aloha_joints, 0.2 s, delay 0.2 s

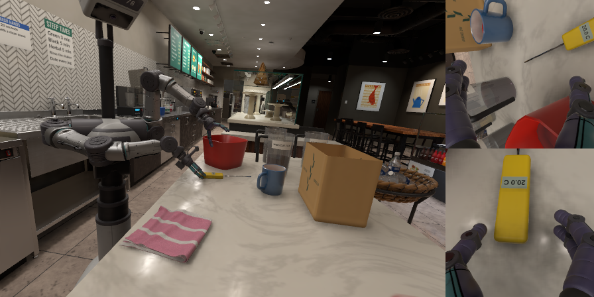R joints 80 -23 104 56 63 51 -78, 356 258 895, 30 69 -66, 92 -40 0, 58, tips 0 -35 96, 8 34 97, -8 35 97. L joints 170 -9 -39 121 76 -26 -73, 349 340 1032, 72 21 -66, -60 -29 -74, 83, tips 0 50 96, 8 -49 96, -8 -49 97. Torso joints 229. Camera 1007 -164 1176, -76 61 -22, 61 79 8
[2.958, -0.159, -0.686, 2.106, 1.333, -0.460, -1.270, 1.00, 0.000, 0.050, 0.096, 0.008, -0.049, 0.096, -0.008, -0.049, 0.097, 1.401, -0.403, 1.811, 0.971, 1.105, 0.894, -1.358, 0.69, 0.000, -0.035, 0.096, 0.008, 0.034, 0.097, -0.008, 0.035, 0.097, 0.229]

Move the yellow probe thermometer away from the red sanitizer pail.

[2.958, -0.158, -0.686, 2.105, 1.333, -0.460, -1.270, 1.00, 0.000, 0.050, 0.096, 0.008, -0.049, 0.097, -0.008, -0.049, 0.097, 1.379, -0.415, 1.795, 0.938, 1.102, 0.865, -1.376, 0.64, 0.000, -0.033, 0.096, 0.008, 0.032, 0.097, -0.008, 0.032, 0.097, 0.229]
